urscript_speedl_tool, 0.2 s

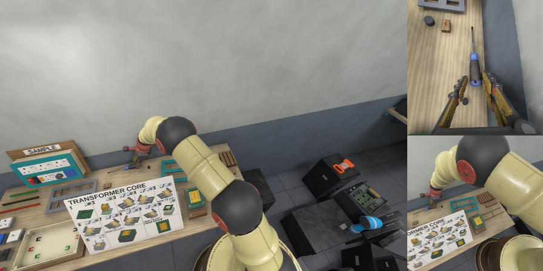R -391 877 545, -42 91 5, -27 -18 95, 40. Base. Camera 1684, 0 75 66, 100 -1 0

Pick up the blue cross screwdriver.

speedl(in_tool([0.005, 0.001, 0.048, 0.00, 0.00, 0.00]), a=5)
rq_move(178)
set_base([0.000, 0.000, 0.00])
